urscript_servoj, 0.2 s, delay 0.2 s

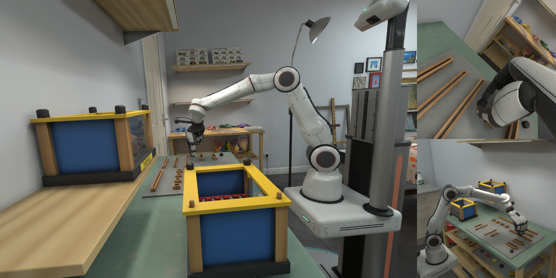R joints 22 19 91 -57 63 59, 617 -345 58, 1 -3 -100, 19 -98 3, 5, tips 22 49 176, 22 87 178, 10 64 89, -15 61 80, -31 59 73. Torso joints 356. Base. Camera 599 813 342, -7 -98 -18, -100 8 -5
servoj([0.3915, 0.3265, 1.5903, -1.0005, 1.1024, 1.0343])
rq_move(246)
set_thumb([0.022, 0.049, 0.176])
set_index([0.022, 0.087, 0.178])
set_middle([0.010, 0.064, 0.089])
set_ring([-0.015, 0.061, 0.080])
set_little([-0.031, 0.059, 0.073])
set_torso([0.356])
set_base([0.000, 0.000, 0.0000])

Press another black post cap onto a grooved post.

servoj([0.3629, 0.2333, 1.6120, -0.9385, 1.0991, 0.8845])
rq_move(255)
set_thumb([0.023, 0.058, 0.174])
set_index([0.024, 0.078, 0.175])
set_ring([-0.015, 0.062, 0.079])
set_little([-0.030, 0.059, 0.073])
set_base([0.000, 0.000, 0.0001])
